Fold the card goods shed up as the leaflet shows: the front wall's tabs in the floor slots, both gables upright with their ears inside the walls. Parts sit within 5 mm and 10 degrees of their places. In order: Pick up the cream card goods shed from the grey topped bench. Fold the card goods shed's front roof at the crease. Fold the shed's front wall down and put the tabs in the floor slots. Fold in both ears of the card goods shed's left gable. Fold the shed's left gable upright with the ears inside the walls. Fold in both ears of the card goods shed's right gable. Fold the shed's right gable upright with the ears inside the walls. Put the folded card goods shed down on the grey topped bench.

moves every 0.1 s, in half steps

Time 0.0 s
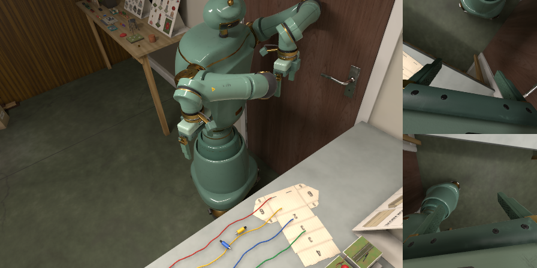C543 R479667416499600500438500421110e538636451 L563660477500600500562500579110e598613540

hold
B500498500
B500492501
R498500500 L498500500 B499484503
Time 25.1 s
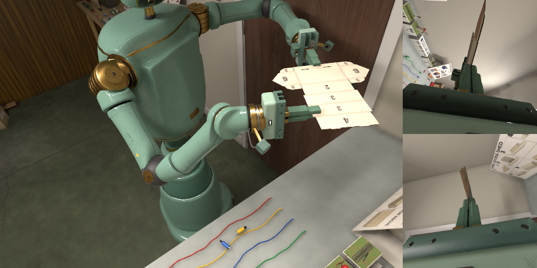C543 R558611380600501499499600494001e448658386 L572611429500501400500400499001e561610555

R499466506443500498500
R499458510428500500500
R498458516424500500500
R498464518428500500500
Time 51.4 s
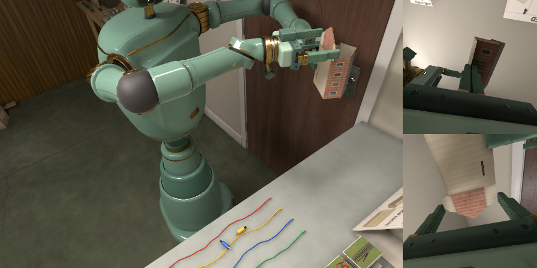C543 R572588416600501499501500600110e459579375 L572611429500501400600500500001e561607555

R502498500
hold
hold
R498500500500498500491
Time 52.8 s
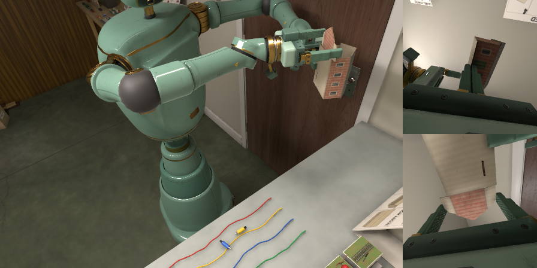C543 R574588416600501500500500600102e460579376 L572611429500501400600500500001e561607555

R510498501
R510498501500500500493
R508496499
R506492499500500500490
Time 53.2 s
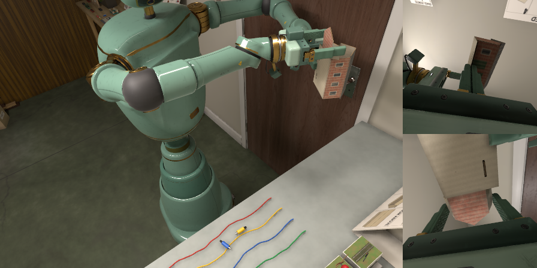C543 R577587416600501500500499600090e462579377 L572611429500501400600500500001e561607555

R504490500
R500488500500500500490
R498488502
R498490502
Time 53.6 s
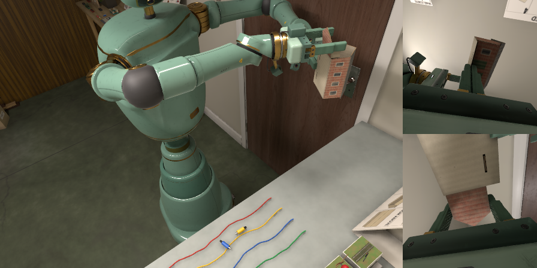C543 R577586416600501500500499600070e462578378 L572610429500500400600500500001e561607555

hold
R498500500 L498498500500500500500
hold
R498502500500500500504
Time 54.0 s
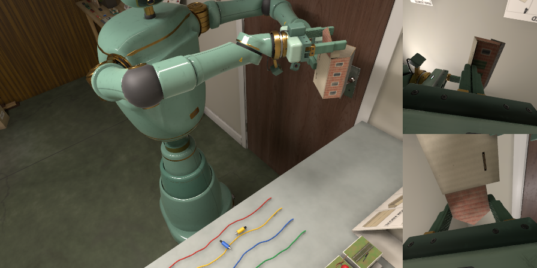C543 R577585416600501500500499600070e462578378 L572610429500500400600500500001e561608555

hold
R498500500500500500496
hold
R500498500
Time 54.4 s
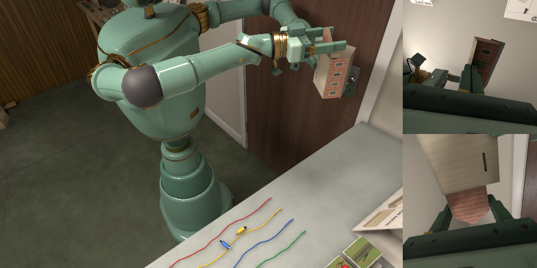C543 R577585416600501500500499600071e462578378 L572610429500501400600500500001e561607555

R500496500
hold
R498496500
R498496500500500500490
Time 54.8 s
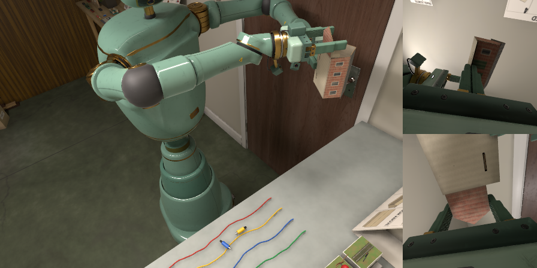C543 R577585416600501500500499600071e462577378 L572610429500500400600500500001e561607555

hold
hold
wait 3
R500498500500500500507
hold
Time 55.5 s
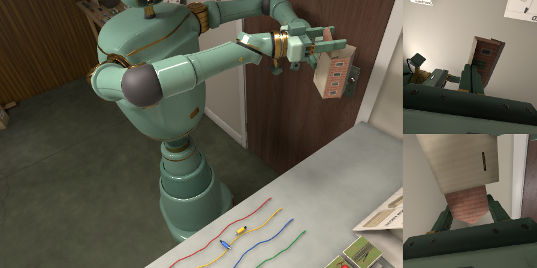C543 R577585416600501500500499600065e462577378 L572610429500500400600500500001e561607555

R490498501 L500500502501500486500
R478500500 L500500502500500464500
R470504499 L498500500501500448500
R466506498500500500500 L498500500502500441500
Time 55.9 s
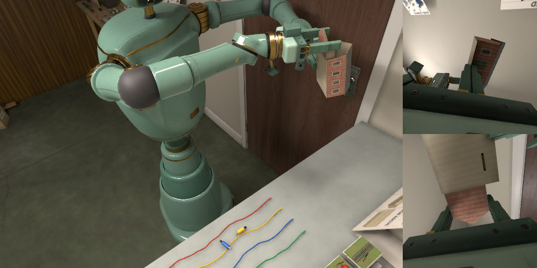C543 R574585416600501500500499600065e459577376 L572610429500500400597477500001e561608555

R466510500 L498500500501498438500
R468516499 L500500502500498438500
R472518501 L500502502500500442500
R476518499 L500500502501500448500
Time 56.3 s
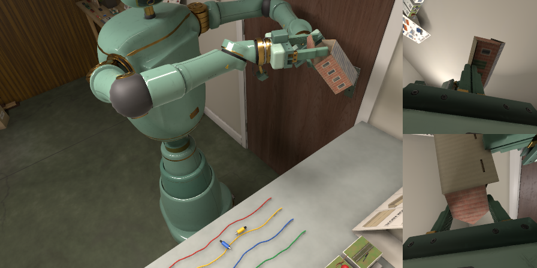C543 R567589416600501500500499600065e455580372 L572610429500500400577436500001e561609555

R484512500500500500500 L500500502500498464500
R494504499500500500517
hold
R498500500 L498498500500500500500
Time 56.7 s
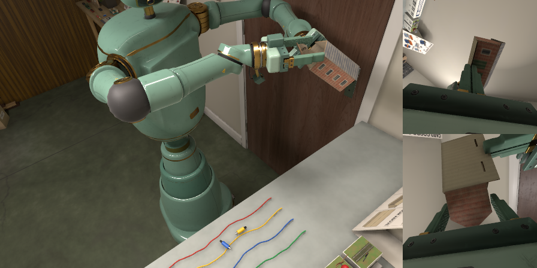C543 R565590416600500500500499600082e454581371 L572611429501500400565424500001e561609555

R472502501 L498498500
R438502500
R430510499
R444522500
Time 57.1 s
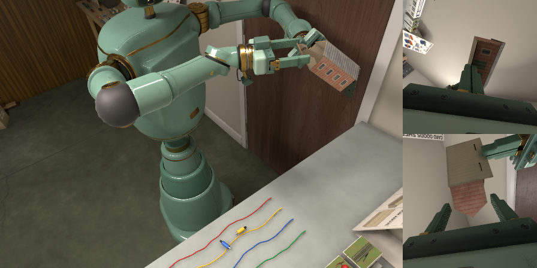C543 R555591416600501500500499600082e448581368 L572610429500500400565424500001e561609555

R470522501
R494512501500500500460
R504504502500500500460
R502502502500500500460
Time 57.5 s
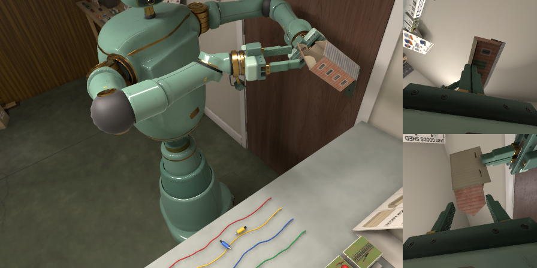C543 R552594416600501500500499600050e446584366 L572611429500500400565424500001e561609555

R506500499500500500476 L498498500499500494500
R512498501 L498498500501500486500
R512502501 L500498500501500474500
R506508499 L500498500500500462500
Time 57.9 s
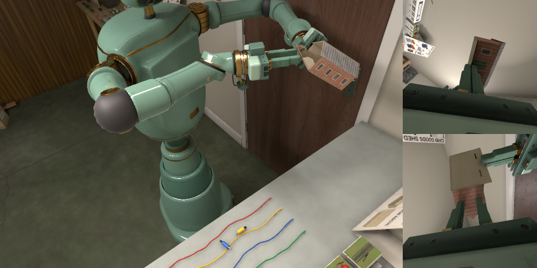C543 R554595416600501500500499600026e448584367 L572610429501501400557418500001e561609555

R500516500 L498500500499500452500
R498522500 L498500500500500446500
R500526500502500500500 L498500500500502446500
R502526502 L498498500501502450500
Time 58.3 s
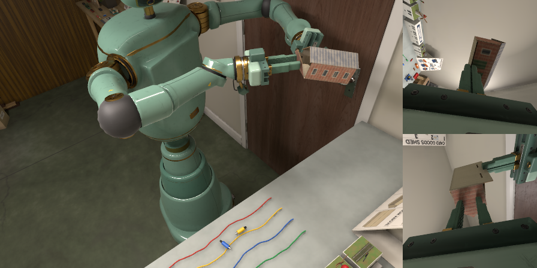C543 R554599416600500500500499600026e448588366 L573611429501500400522402500001e561610555

R506520501 L496498500500502460500
R508514501e506502501 L494498501499502472500
R508508501 L494498501499502486500
R508502501 L494498501499502494500
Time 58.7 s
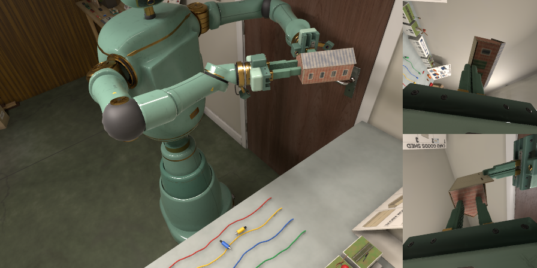C543 R555603416600500500500498600026e450589366 L573611429501500400500400500001e561610555

hold
R502498500
hold
hold
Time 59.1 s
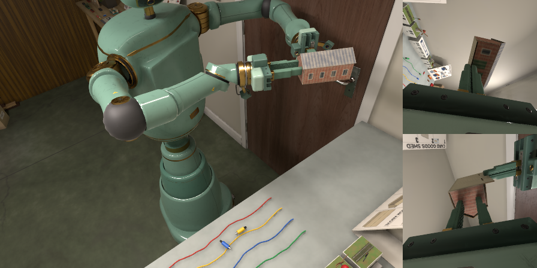C543 R555603416600500500500498600026e450589367 L573611429501500400499400500001e561610556

R486498499
R470496499506500501500
R460496500543500504500 L498498500499502490500
R460498500581500506514 L498498500500502482500
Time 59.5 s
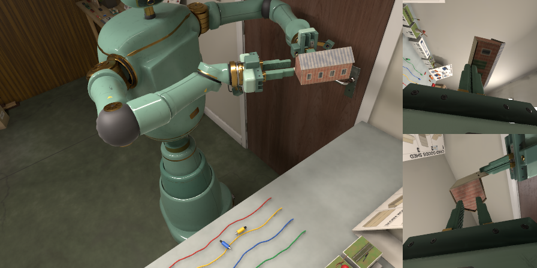C543 R549602417600502500501477597026e446591365 L572610429500500400494400500001e561611555

R466500500600502510500e478540486 L500498500502500478500
R474498499604506515523 L500498500499500476500
R480500500606508517500 L498498500499500476500
R484504500605510519510 L500502500499500474500
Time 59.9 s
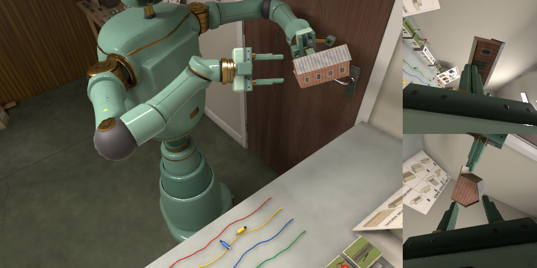C543 R544603416599512500510415552060e442599362 L572610429500500400476403500001e561611555

R486504499605514521500 L500498500499500472500
R490504501603518523510e504508500 L500498500501500474500
R492504503603522525500e511498505 L498498502501500474500
R494504501601528526510 L498500502499500472500
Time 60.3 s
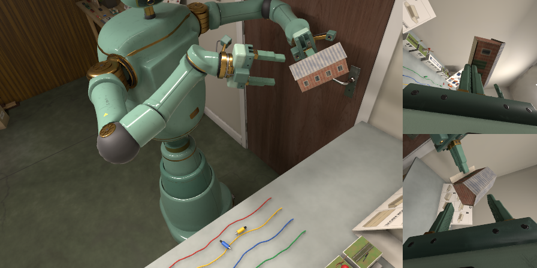C543 R542604416596528500527407474080e443602362 L572610429500500400457410500001e561611555

R500504500599532528500 L500500502499500474500
R506506499597536528510 L500498500500500478500
R512506501596542530500 L500498500500500480500
R520506502592544531506 L498500500500500482500
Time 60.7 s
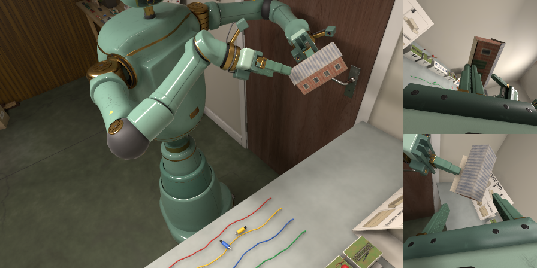C543 R543605416588547501524457413097e448601364 L572610429500500400442419500001e561612555

R528506501586548529500 L498500500500500484500
R536512500576548530500 L498500500501500486500
R544516501544534534500
R548516501514512537500 L500498502500500498500
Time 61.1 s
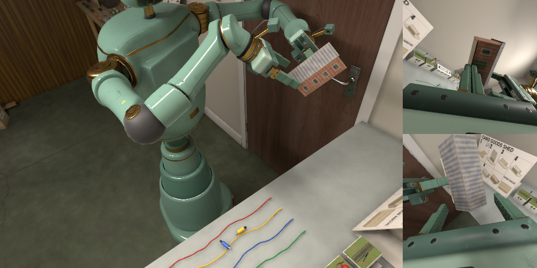C543 R552608416575566501500501400096e458597370 L572610429500500400436423500001e561612555

R544518501502502534500 L500498502
R538522502499500526500
R528520501
R518516502498500502486
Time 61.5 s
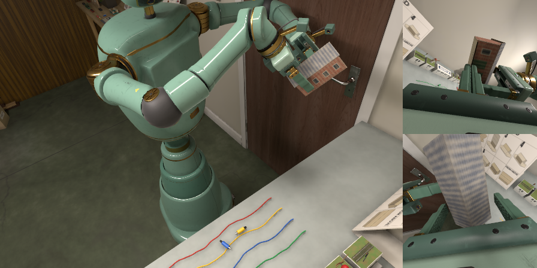C543 R560613417564577501500502400094e468593377 L572610429500500400436423500001e561612555

hold
hold
R500498500
R500500500500500500488
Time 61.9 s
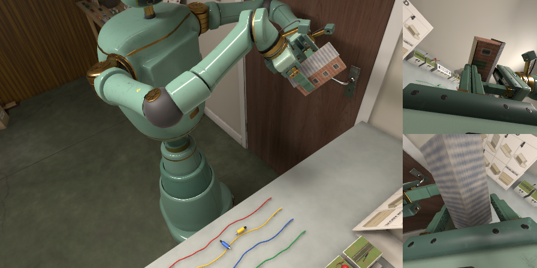C543 R561614417564577501500502400072e469593378 L572610429500500400436423500001e561612555

hold
hold
hold
L498498500500500500523
hold
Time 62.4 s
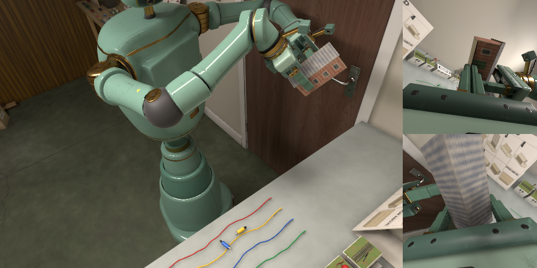C543 R561614417564577501500502400072e469594378 L572610429500500400436423500018e561612555

hold
L500500502
L499500512
L499500530
